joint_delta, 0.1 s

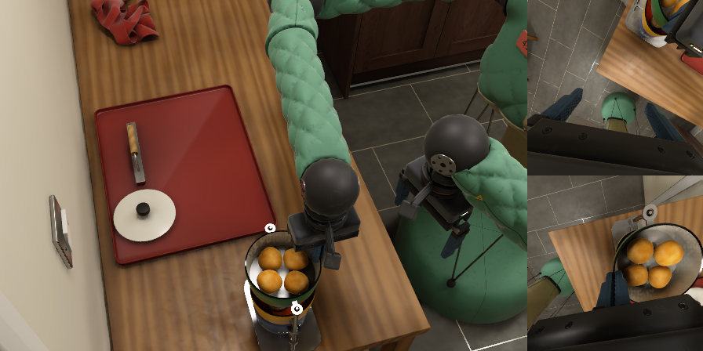R joints 99 11 -89 77 -83 94 -8, 846 138 203, 1 0 -100, 97 -25 1, 3. L joints 85 46 -60 112 96 -116 66, 694 217 287, 0 0 -100, 0 -100 0, 110. Torso joints 589. Camera 1200 533 1153, -31 -50 -81, -86 52 0

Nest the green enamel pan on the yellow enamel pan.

R500501499503496498501497
